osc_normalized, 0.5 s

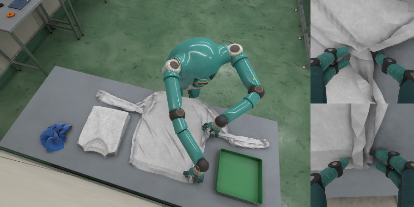R 725 -313 26, 16 -11 -98, 57 82 0, 46, tips 0 -32 146, 12 31 147, -12 31 147. L 486 -75 25, -5 -2 -100, 90 42 -5, 46, tips 0 32 145, 12 -31 146, -12 -31 146. Base. Camera 746 -576 1218, -45 16 -88, 32 95 1

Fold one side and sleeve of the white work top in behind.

[0.003, -0.004, -0.035, 0.000, 0.000, 0.000, 0.37, 0.000, 0.029, -0.003, 0.000, -0.022, -0.003, 0.000, -0.024, -0.002, -0.004, -0.004, -0.032, 0.000, 0.000, 0.000, 0.35, 0.000, -0.027, -0.003, 0.000, 0.021, -0.004, 0.000, 0.019, -0.004, 0.000, 0.000, 0.000]
